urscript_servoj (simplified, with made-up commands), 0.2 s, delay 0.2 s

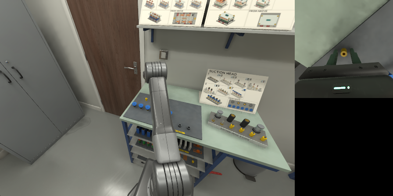R joints -28 63 48 0 70 63, 692 263 905, 0 0 -100, -57 -82 0, 40. Torso joints 480. Base. Camera -87 33 1533, 73 28 -63, 36 -93 0
servoj([-0.4894, 1.0943, 0.8305, 0.0015, 1.2170, 1.0954])
rq_move(163)
set_torso([0.480])
set_base([0.000, 0.000, 0.0000])

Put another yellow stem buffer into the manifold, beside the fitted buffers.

servoj([-0.4889, 1.0937, 0.8327, 0.0010, 1.2168, 1.0951])
rq_move(232)
